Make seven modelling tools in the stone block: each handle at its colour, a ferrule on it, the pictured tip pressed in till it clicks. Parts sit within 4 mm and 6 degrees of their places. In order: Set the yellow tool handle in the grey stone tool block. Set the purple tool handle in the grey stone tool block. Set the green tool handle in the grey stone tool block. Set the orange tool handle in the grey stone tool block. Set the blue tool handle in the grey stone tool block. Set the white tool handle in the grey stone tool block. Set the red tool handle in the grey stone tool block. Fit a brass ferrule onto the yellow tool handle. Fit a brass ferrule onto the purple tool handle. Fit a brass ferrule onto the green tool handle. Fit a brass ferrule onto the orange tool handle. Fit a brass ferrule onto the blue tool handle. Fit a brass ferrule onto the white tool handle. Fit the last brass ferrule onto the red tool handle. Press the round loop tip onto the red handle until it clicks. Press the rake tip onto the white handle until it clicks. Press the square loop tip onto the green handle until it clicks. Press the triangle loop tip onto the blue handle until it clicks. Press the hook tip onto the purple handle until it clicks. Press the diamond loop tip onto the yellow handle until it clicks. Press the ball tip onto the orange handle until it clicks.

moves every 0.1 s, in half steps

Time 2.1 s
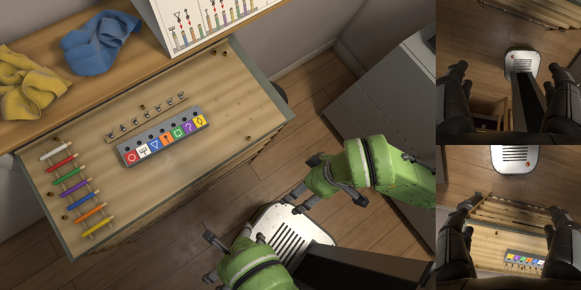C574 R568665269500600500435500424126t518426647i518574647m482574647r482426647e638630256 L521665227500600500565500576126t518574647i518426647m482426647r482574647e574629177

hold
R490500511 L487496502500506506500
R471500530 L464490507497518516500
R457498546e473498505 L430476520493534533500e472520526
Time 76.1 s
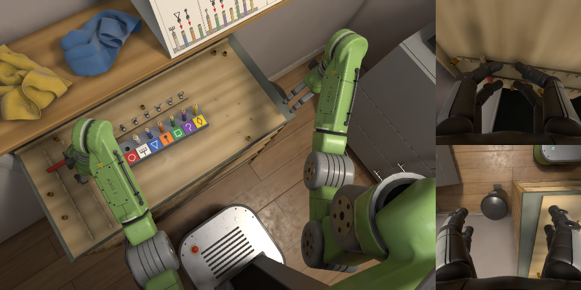C574 R589703348500600500417500444126t518426647i518574647m482574647r482426647e579661275 L411707284454587484555514418018t519517647i518483647m482483647r482517647e476671225

L425484533455496527500
L434486532463496521500
L452496524474498514500
L472502514485500507500
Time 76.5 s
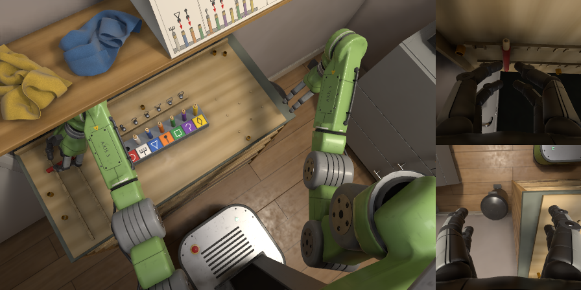C574 R588703348500600500417500444126t518426647i518574647m482574647r482426647e579661275 L399706290444574462557500418018t519517647i518483647m482483647r482517647e468663243

hold
hold
hold
hold
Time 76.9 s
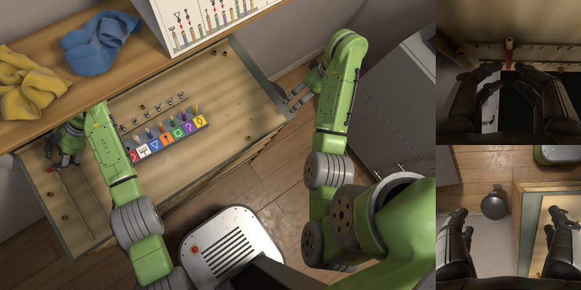C574 R589703348500600500417500444126t518426647i518574647m482574647r482426647e580661274 L398706290444573462556500417018t519517647i518483647m482483647r482517647e467661245

L501512498
L501522498
L501524498
L501520498
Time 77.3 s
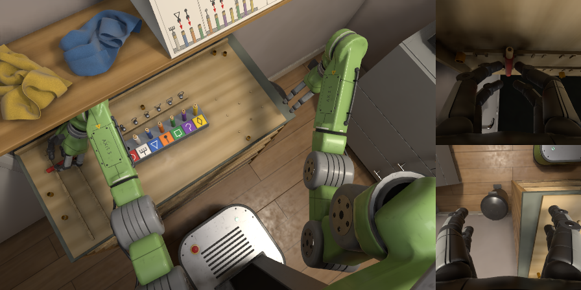C574 R589703348500600500417500444126t518426647i518574647m482574647r482426647e580661275 L398710290444573461556500417018t519517647i518483647m482483647r482517647e468662245

L501514498
L501504498502502501500
hold
hold
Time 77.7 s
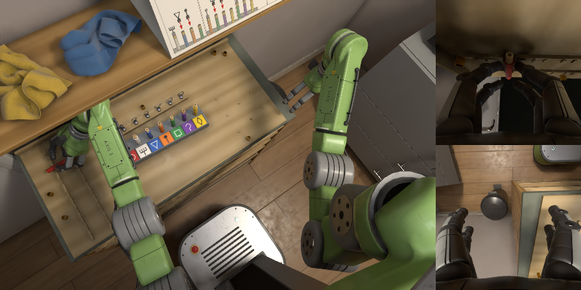C574 R589703348500600500417500444126t518426647i518574647m482574647r482426647e579661275 L398711290443573462556500417018t519517647i518483647m482483647r482517647e468663244

Lt500497500i500504500m500503500r500497500
Lt500495500i500506500m500505500r500494500
Lt500495500i500506500m500505500
Lt499500500i500506500m500505500r500494500
